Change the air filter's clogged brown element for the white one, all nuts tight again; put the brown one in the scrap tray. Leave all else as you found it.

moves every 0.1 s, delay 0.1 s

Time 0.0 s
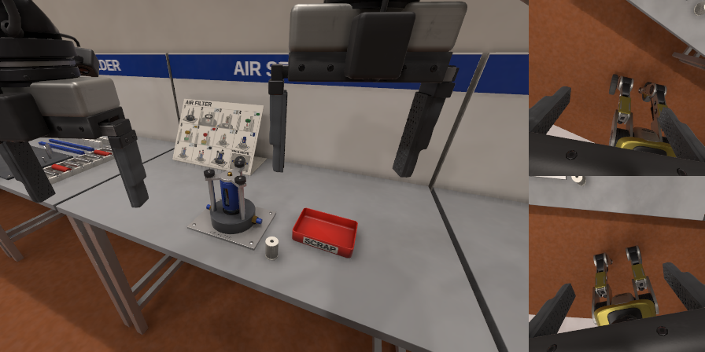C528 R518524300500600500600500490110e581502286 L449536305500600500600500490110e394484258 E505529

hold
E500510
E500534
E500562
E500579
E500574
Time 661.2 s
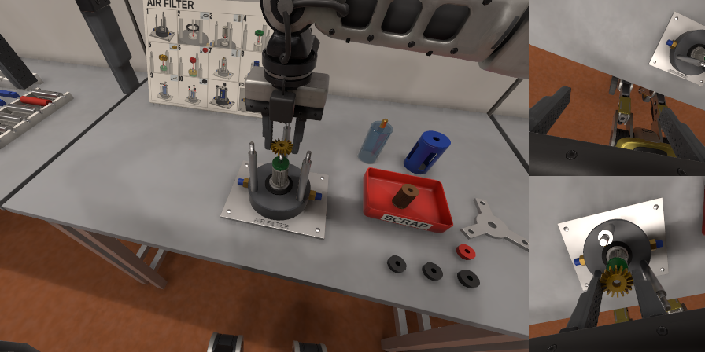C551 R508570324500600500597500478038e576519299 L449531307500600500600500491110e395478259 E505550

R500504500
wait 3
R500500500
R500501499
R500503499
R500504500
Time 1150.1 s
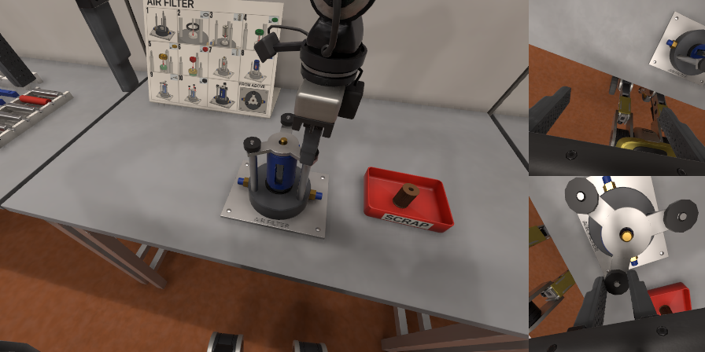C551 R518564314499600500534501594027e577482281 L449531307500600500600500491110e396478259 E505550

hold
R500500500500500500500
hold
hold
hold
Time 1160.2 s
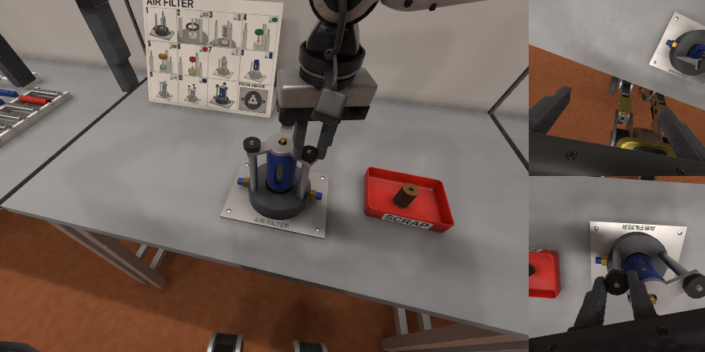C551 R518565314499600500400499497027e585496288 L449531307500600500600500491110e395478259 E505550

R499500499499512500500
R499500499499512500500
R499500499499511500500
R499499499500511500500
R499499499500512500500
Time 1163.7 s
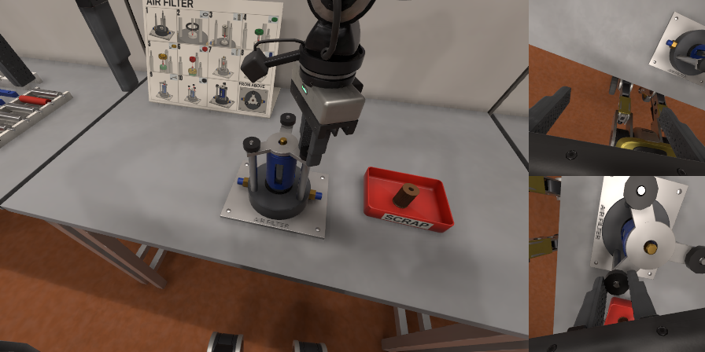C550 R521564316500600500479500598027e582486286 L452530309500600500600500492110e398478261 E505550

R499498500500505500500
R499498500500505501500
R499498500500506501500
R499498500500506500500
R499498500500505500500
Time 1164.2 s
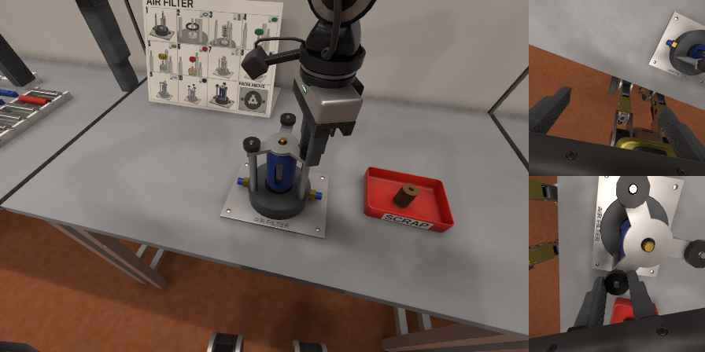C550 R521564316499600500486500599027e582485286 L452530309500600500600500492110e398478261 E505550

R499498500500506500500
R499498500500506500500
R499498500500506500500
R499498500500506500500e498495497
R499499500500506500500
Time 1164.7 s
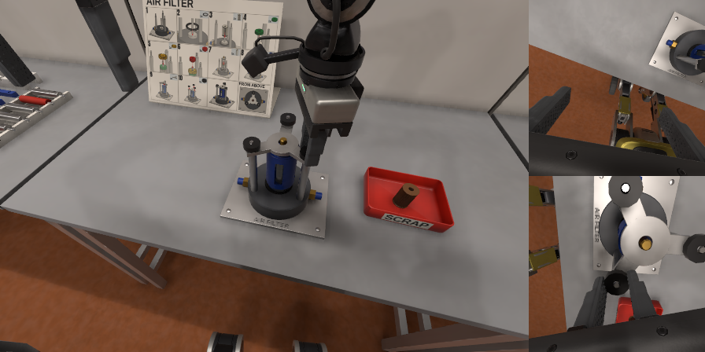C550 R521564316499600500493500600027e581485285 L452530309500600500600500492110e398478261 E505550

R500500500500499500500
hold
hold
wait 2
R500500500500499500517
hold
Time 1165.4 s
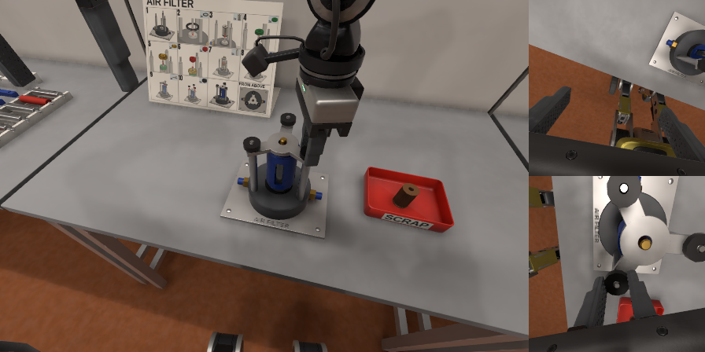C551 R518564314499600500494500600027e579484283 L449531307500600500600500491110e395478259 E505550

hold
hold
hold
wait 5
R500497500
R500494500
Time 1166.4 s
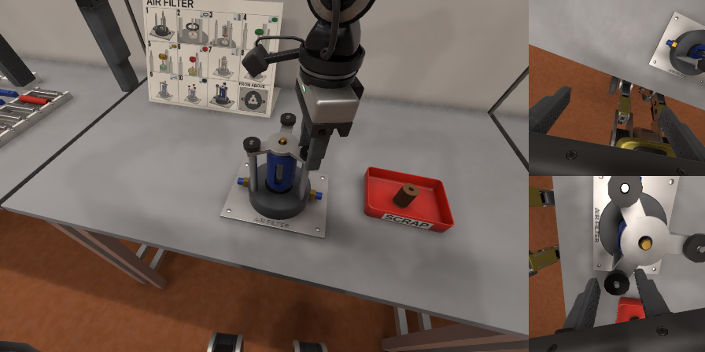C550 R521564316499600500493500600044e581484285 L452530309500600500600500492110e398478261 E505550

R500492501500498500500
R500492501500496500500
R500492500500491500500
R500492499500486500500
R500492499500483500500
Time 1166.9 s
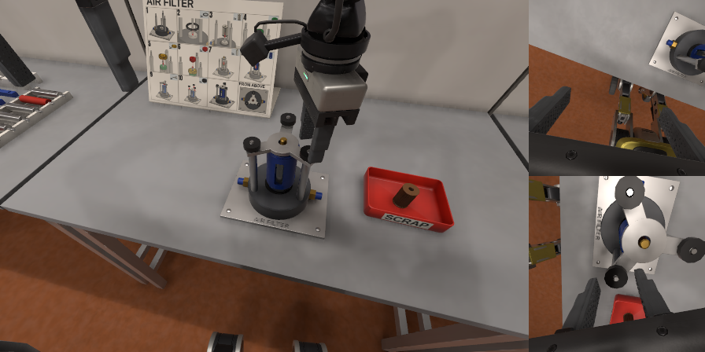C550 R521560316499600500483500599044e582484284 L452530309500600500600500492110e398478261 E505550

R500492500500482500500
R501493500500483500500
R501493500500483500500
R501493500500483500500
R500494500500483500500
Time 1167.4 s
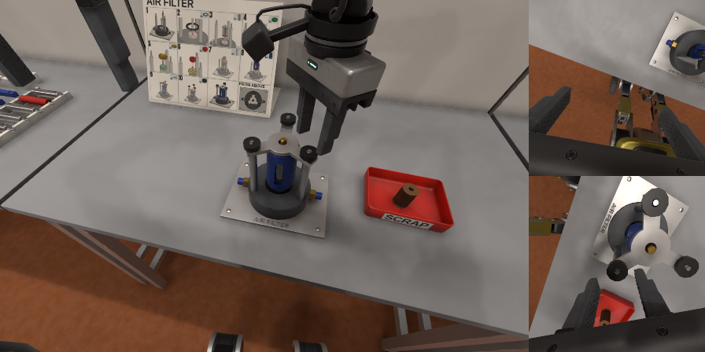C550 R521556316500600499452500588044e584485284 L452530309500600500600500492110e398478261 E505550

R501494499500483500500
R501493499500483500500
R502493498500483500500
R502493498500483500500
R502493498500483500500
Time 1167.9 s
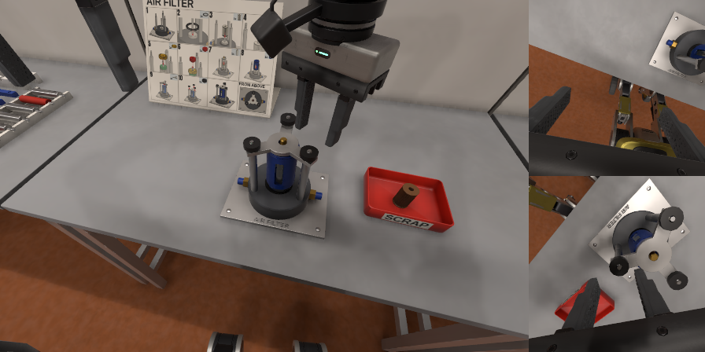C551 R519552313499600499427500568044e583486282 L449531307500600500600500491110e395478259 E505550

R502493499500483500500
R503494499500483500500
R505494499500483500500
R505494498500483500500
R505495497500483499500
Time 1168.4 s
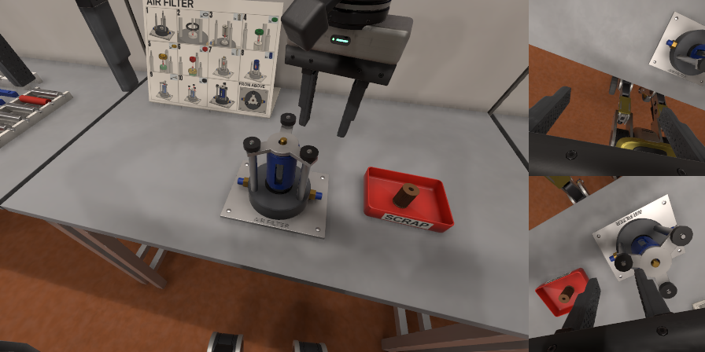C550 R523549315500600499409500542044e588488284 L452530309500600500600500492110e398478261 E505550

R504495497500483500500
R505495497500483500500
R505496497500483500500
R505496497500483500500
R506496497500483500500
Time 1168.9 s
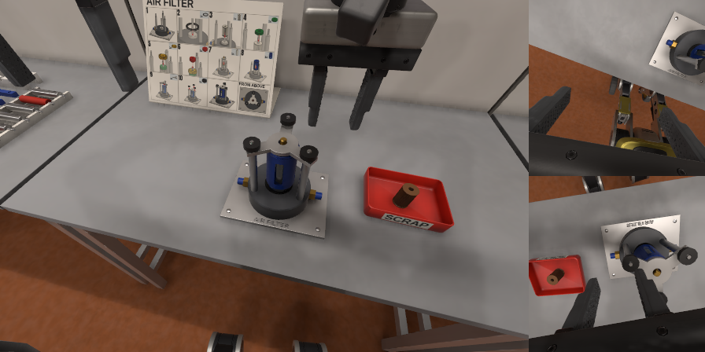C550 R526546313500600500401500514044e591490284 L452530309500600500600500492110e398478261 E505550

R506497497500483500500
R507498497499483500500
R507498497499483500500
R507498497500483500500
R507498497500483500500
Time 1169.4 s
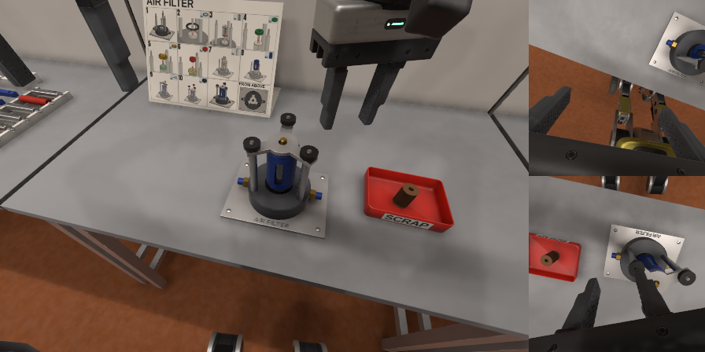C550 R530545311500600499402500478044e595492283 L452530309500600500600500492110e398478261 E505550

R506497497500483500500
R506498497500483500500e505501497
R507499497500483500500
R507499496500483500500
R507499496500483500500
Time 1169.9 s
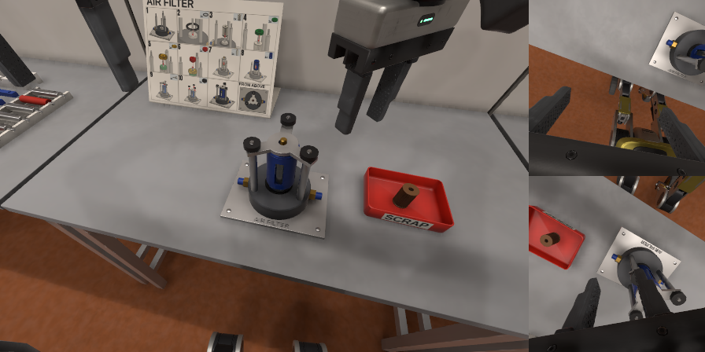C551 R531544308500600499414500449044e596494279 L449531307500600500600500491110e395478259 E505550

R507498497500483500500
R507499497500483500500
R506499497500483500500
R506498497500483500500
R507498496500483500500
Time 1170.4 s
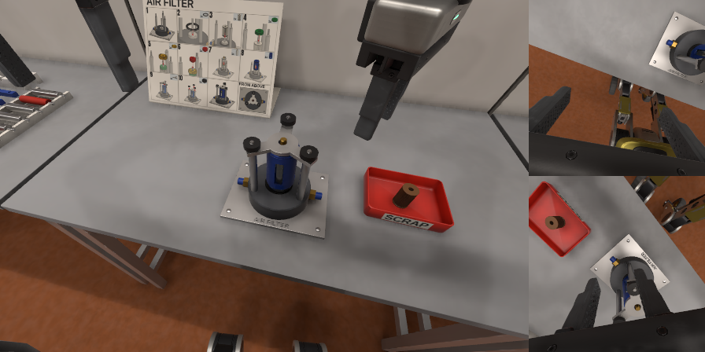C551 R534543306500600500432500426044e600497278 L449531307500600500600500491110e395478259 E505550

R507498496500483500500
R507498496500483500500
R506499496500483500500
R506499497500483500500e505502496
R506499497500483500500
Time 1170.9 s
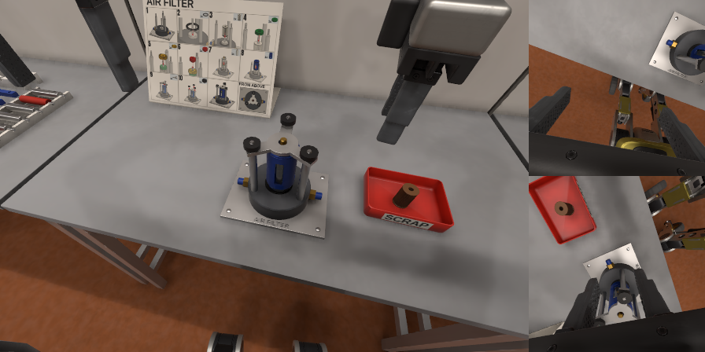C551 R538542304500600500462500407044e603499277 L449531307500600500600500491110e395478259 E505550

R506499497500483499500
R507500497499483499500
R507499497499483500500
R506499497500483500500
R506499496500483500500
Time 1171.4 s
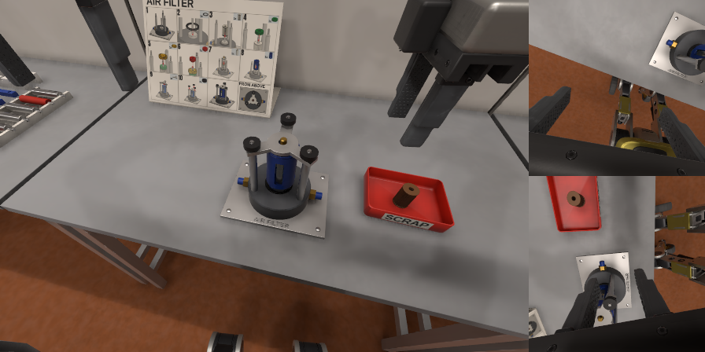C550 R544541304501600500494500400044e608501278 L452530309500600500600500492110e398478261 E505550

R507499496500483500500
R507499497500483500500
R506498497500483500500
R506498497500483500500e505501495
R506499496500483500500
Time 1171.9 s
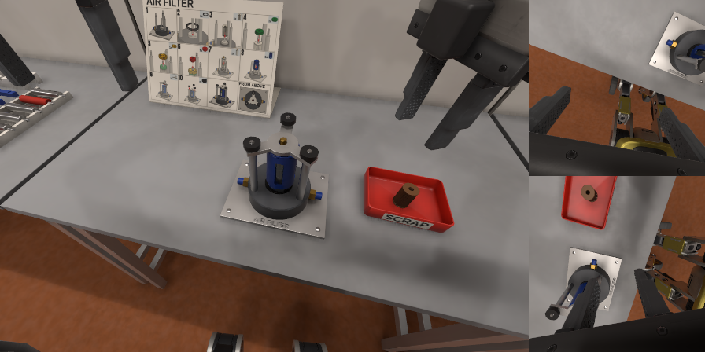C550 R547541303501600500523500403044e611504276 L452530309500600500600500492110e398478261 E505550

R506499496500483500500
R507499497499483500500
R507499498499483500500
R506499498500483500500
R506499497500483500500
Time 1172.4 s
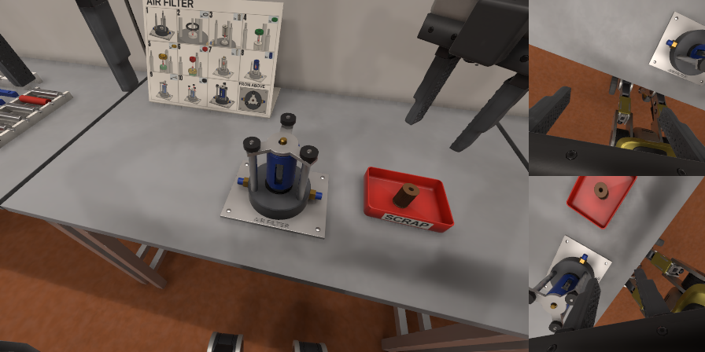C550 R551540301501600500555500417044e614506274 L452530309500600500600500492110e398478261 E505550

R507499497500483500500
R507498496500483500500e505498492
R507498496500483500500e505493489
R506498496500483500500
R506499497500483500500
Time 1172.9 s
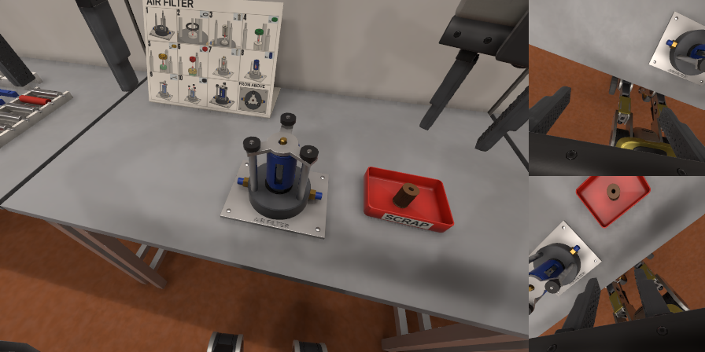C550 R554539299500600500577500436044e617506270 L452530309500600500600500492110e398478261 E505550

R507499497500483500500
R507499496499483500500
R507498496499483500500
R507498497500483500500e505501494
R507499497500484500500
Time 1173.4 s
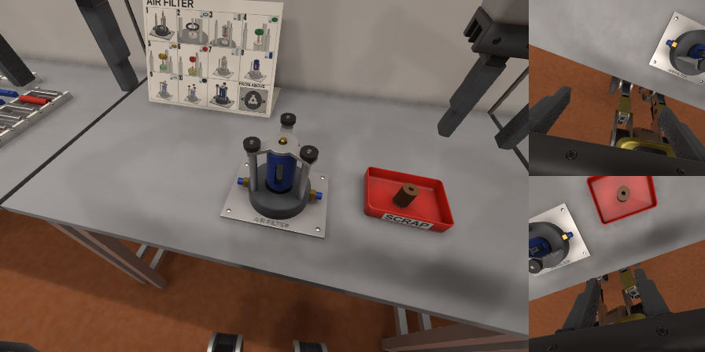C550 R558539297500600500594500467044e619508268 L452530309500600500600500492110e398478261 E505550

R504500498500490500500e503498494
hold
R500499500
hold
hold
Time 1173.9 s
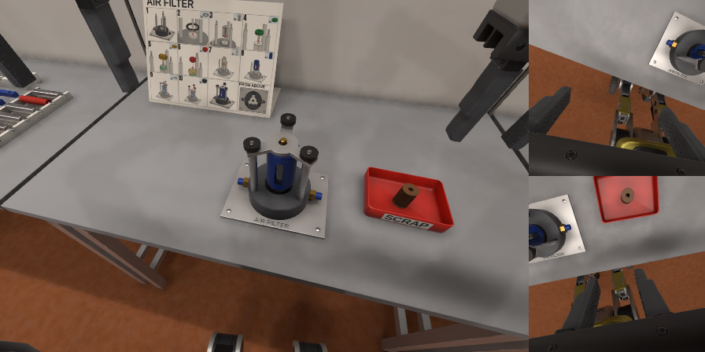C551 R557539294500600500598500478044e618508263 L449531307500600500600500491110e395478259 E505550

hold
hold
hold
hold
hold
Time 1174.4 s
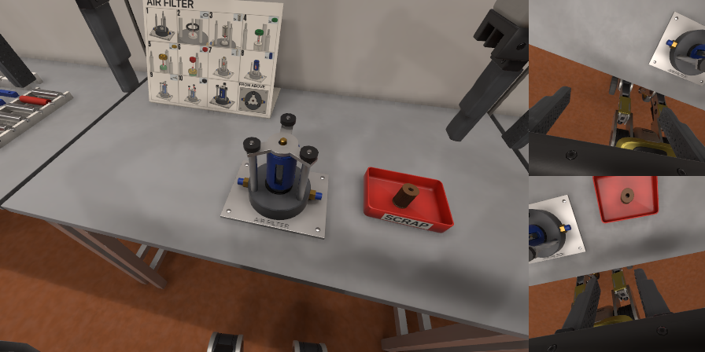C551 R557539294500600500598500478044e618508263 L449531307500600500600500491110e395478259 E505550

hold
hold
hold
hold
hold
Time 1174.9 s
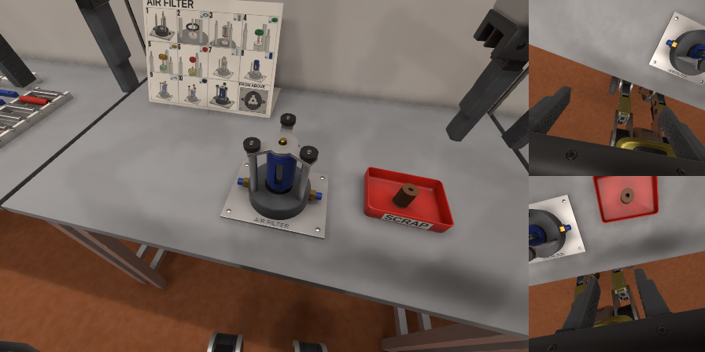C551 R557539294500600500598500478044e618508263 L449531307500600500600500491110e395478259 E505550

done
